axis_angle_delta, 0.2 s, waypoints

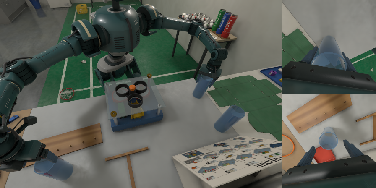R 423 -605 209, 0 0 -100, 55 84 0, 92. L 536 290 119, 0 0 -100, -94 -34 0, 72. Base. Camera 730 -407 693, -50 42 -76, 64 77 1

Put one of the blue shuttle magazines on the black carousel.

right position: -0.1 0.1 0.0
left position: 0.0 0.0 1.5; rotation: 0.20 -0.19 0.96 0.3; gripper: 6.5
base: 0.0 0.0 0.0
